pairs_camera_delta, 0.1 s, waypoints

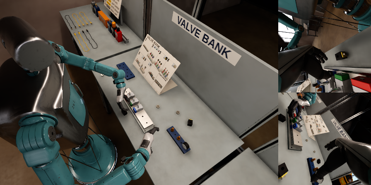R 75 256 817, 44 27 86, 23 -95 18, 96, tips 15 -12 123, 21 106 124, 4 106 125. L -79 92 1056, 54 66 52, 36 -74 57, 40, tips 15 -19 125, 24 -75 125, 6 -74 125. Base. Camera 977, 0 -61 -79

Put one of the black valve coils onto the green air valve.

R: position x=+0 y=+0 z=+0 rotation rx=-0.2 ry=-0.4 rz=+0.0 thumb thumb_x=+0 thumb_y=+0 thumb_z=+0 index index_x=+0 index_y=+0 index_z=+0 | L: position x=-21 y=+4 z=+8 rotation rx=+0.1 ry=+10.3 rz=+13.2 grip=-1 thumb thumb_x=+0 thumb_y=+0 thumb_z=+0 index index_x=+0 index_y=+0 index_z=+0 middle middle_x=+0 middle_y=+0 middle_z=+0 | base forward=+0 left=+0 turn_left=+0.0
